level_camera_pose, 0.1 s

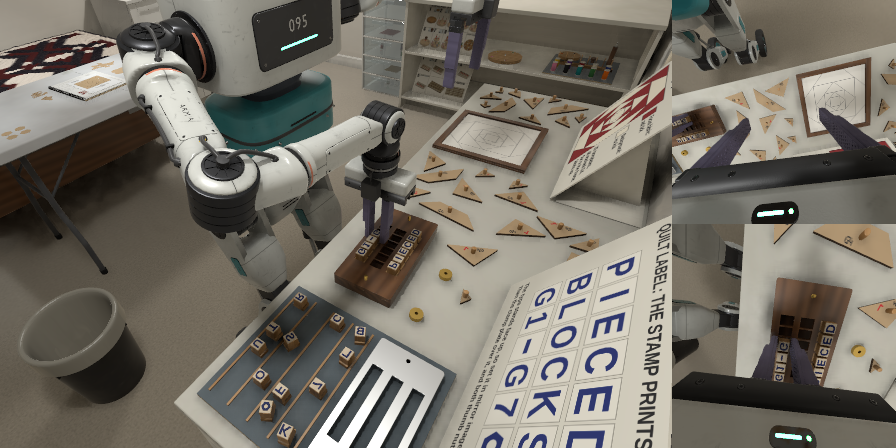R 66 563 586, 0 100 0, 84 0 -54, 24. L 286 349 904, 0 100 0, 63 0 77, 128. Base. Camera 1387, -3 67 74, 100 4 0
R516641397500600500584500446024 L571587476500600500563500577128 B500500500

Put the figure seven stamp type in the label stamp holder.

R516640397500600500584500446034
